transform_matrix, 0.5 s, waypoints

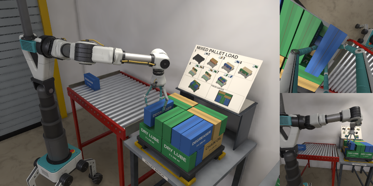R 162 -796 1031, 0 -1 -100, 28 96 -1, 77, tips 0 -41 203, 41 22 200, -41 22 201. Base. Camera -794 -1289 1674, 75 48 -46, 54 -84 0
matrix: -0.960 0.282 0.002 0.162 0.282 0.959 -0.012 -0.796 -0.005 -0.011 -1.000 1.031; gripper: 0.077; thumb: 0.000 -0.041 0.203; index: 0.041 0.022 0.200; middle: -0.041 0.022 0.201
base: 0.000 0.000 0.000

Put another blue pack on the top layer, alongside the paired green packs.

matrix: -0.959 0.282 0.003 0.164 0.282 0.959 -0.015 -0.797 -0.007 -0.014 -1.000 1.009; gripper: 0.062; thumb: 0.000 -0.029 0.202; index: 0.037 0.013 0.199; middle: -0.039 0.014 0.200
